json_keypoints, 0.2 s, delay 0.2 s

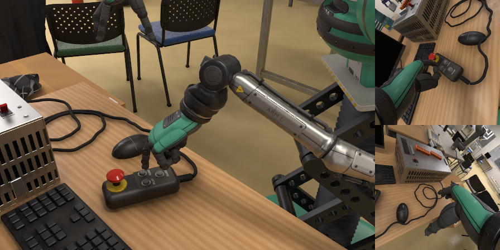R 582 40 275, 0 0 -100, 100 0 0, 96, tips 15 -12 123, 21 106 124, 4 106 125, -13 107 122, -28 104 102. L 460 279 97, -14 1 -99, -99 0 14, 0, tips 33 -78 95, 29 -110 121, 5 -41 64, -10 -37 58, -22 -37 55. Camera 421 807 542, 3 -84 -55, -100 -3 0
{"right": {"points": [582.1, 40.2, 395.3, 524.0, 40.1, 275.3, 640.0, 40.2, 275.2], "thumb": [14.9, -12.0, 123.1], "index": [21.1, 105.6, 124.2], "middle": [3.9, 106.3, 125.3], "ring": [-12.6, 106.7, 121.6], "little": [-28.2, 104.3, 102.2]}, "left": {"points": [476.4, 278.0, 215.7, 449.8, 279.2, 98.2, 469.6, 279.2, 95.5], "thumb": [32.9, -77.9, 94.8], "index": [28.8, -110.0, 121.4], "middle": [5.4, -40.6, 64.3], "ring": [-9.7, -37.3, 58.3], "little": [-22.2, -37.5, 54.8]}}

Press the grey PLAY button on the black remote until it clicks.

{"right": {"points": [582.0, 40.1, 395.3, 524.0, 40.1, 275.3, 640.0, 40.1, 275.2]}, "left": {"points": [478.1, 277.0, 208.3, 451.5, 278.1, 90.9, 471.3, 278.2, 88.1], "thumb": [32.9, -77.8, 94.8], "index": [29.1, -110.7, 121.0], "middle": [5.4, -40.6, 64.2], "little": [-22.0, -37.6, 54.9]}}
